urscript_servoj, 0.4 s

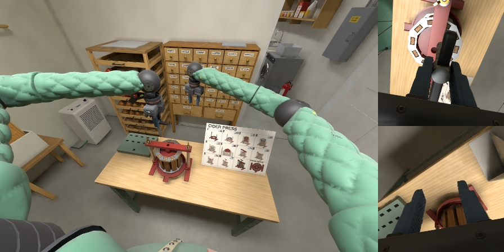R joints 80 12 -77 77 -102 98 85, 870 110 354, 0 0 -100, -38 -93 0, 45. L joints 97 61 -96 130 92 -88 -22, 591 254 395, 0 0 -100, 100 -2 0, 23. Torso joints 839. Camera 149 20 805, 73 13 -67, 17 -99 0
servoj([1.4048, 0.2093, -1.3506, 1.3469, -1.7826, 1.7087, 1.4891]) # right
rq_move(151) # right
servoj([1.6987, 1.0711, -1.6695, 2.2725, 1.6118, -1.5430, -0.3910]) # left
rq_move(202) # left
set_torso([0.839])

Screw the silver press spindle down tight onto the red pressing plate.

servoj([1.4065, 0.2078, -1.3503, 1.3482, -1.7817, 1.7110, 1.4920]) # right
servoj([1.6538, 1.0113, -1.6900, 2.2911, 1.5595, -1.5021, -0.3122]) # left
rq_move(253) # left
set_torso([0.837])
